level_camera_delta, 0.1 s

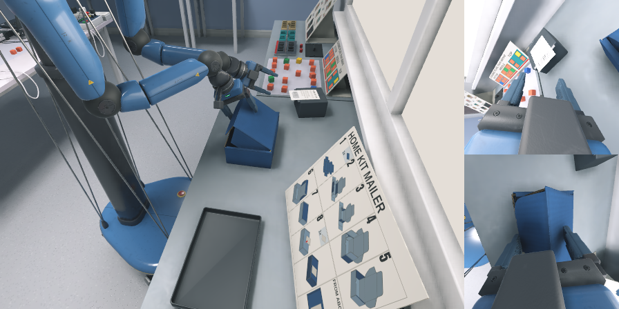R 13 555 833, 43 89 13, 90 -42 -12, 85. L 131 546 1015, 87 48 9, -39 80 -46, 64. Base. Camera 675, -3 67 74, 100 4 0

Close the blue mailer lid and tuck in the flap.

R497506500500500508491 L501501500 B500500500
